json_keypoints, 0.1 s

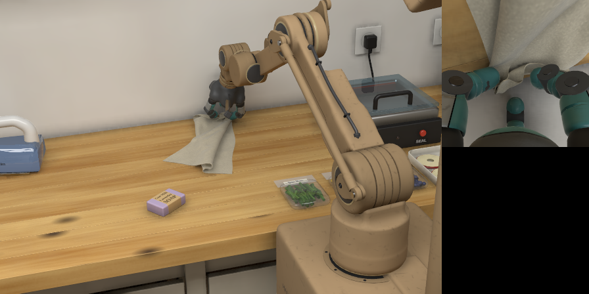R 118 -798 37, 6 -46 -89, 71 -60 36, 39, tips 0 -30 119, 25 15 119, -26 15 119. Camera 590 1119 885, -21 -87 -44, -97 25 -4
{"arm": {"points": [111.3, -743.5, 143.7, 97.5, -780.4, 26.6, 139.4, -815.9, 47.6], "thumb": [0.0, -30.3, 119.2], "index": [25.4, 14.7, 118.9], "middle": [-25.9, 14.9, 118.7]}}

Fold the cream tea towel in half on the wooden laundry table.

{"arm": {"points": [103.3, -744.1, 142.3, 89.3, -782.6, 25.5, 132.1, -818.6, 47.8], "thumb": [0.0, -30.9, 119.8], "index": [26.2, 15.1, 119.5], "middle": [-26.2, 15.5, 119.3]}}
